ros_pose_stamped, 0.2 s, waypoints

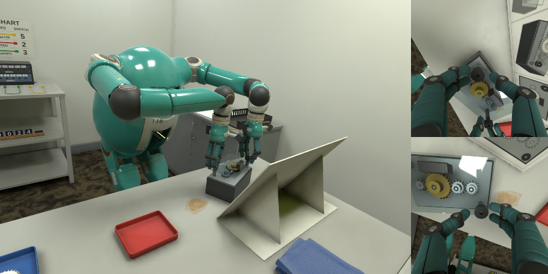R 483 -61 125, 0 -1 -100, 30 -96 1, 34, tips 0 -26 145, 12 25 146, -12 25 147. L 532 83 124, -1 -1 -100, 87 -50 -1, 34, tips 0 26 146, 12 -24 147, -12 -25 146. Base. Camera 936 -712 519, -58 74 -35, 76 64 9
right_pose: {position: {x: 0.4832, y: -0.0609, z: 0.1253}, orientation: {x: 0.989, y: 0.149, z: 0.000, w: 0.003}}
right_gripper: {position: 0.0341}
right_thumb: {thumb_x: 0.0000, thumb_y: -0.0261, thumb_z: 0.1454}
right_index: {index_x: 0.0115, index_y: 0.0249, index_z: 0.1463}
right_middle: {middle_x: -0.0115, middle_y: 0.0254, middle_z: 0.1470}
left_pose: {position: {x: 0.5320, y: 0.0832, z: 0.1244}, orientation: {x: -0.865, y: -0.502, z: 0.007, w: 0.000}}
left_gripper: {position: 0.0339}
left_thumb: {thumb_x: 0.0000, thumb_y: 0.0265, thumb_z: 0.1456}
left_index: {index_x: 0.0115, index_y: -0.0243, index_z: 0.1466}
left_middle: {middle_x: -0.0115, middle_y: -0.0248, middle_z: 0.1464}
base: {forward: 0.0000, left: 0.0000, turn_left: 0.000}

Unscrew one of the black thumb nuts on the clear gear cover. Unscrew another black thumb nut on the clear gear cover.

right_pose: {position: {x: 0.4832, y: -0.0609, z: 0.1253}, orientation: {x: 0.994, y: -0.112, z: 0.001, w: 0.007}}
right_gripper: {position: 0.0337}
right_thumb: {thumb_x: 0.0000, thumb_y: -0.0262, thumb_z: 0.1454}
right_index: {index_x: 0.0115, index_y: 0.0250, index_z: 0.1462}
right_middle: {middle_x: -0.0115, middle_y: 0.0255, middle_z: 0.1470}
left_pose: {position: {x: 0.5303, y: 0.0834, z: 0.1242}, orientation: {x: -0.965, y: -0.261, z: 0.006, w: -0.002}}
left_gripper: {position: 0.0335}
left_thumb: {thumb_x: 0.0000, thumb_y: 0.0275, thumb_z: 0.1456}
left_index: {index_x: 0.0115, index_y: -0.0247, index_z: 0.1467}
left_middle: {middle_x: -0.0115, middle_y: -0.0249, middle_z: 0.1464}
base: {forward: -0.0003, left: 0.0001, turn_left: 0.000}
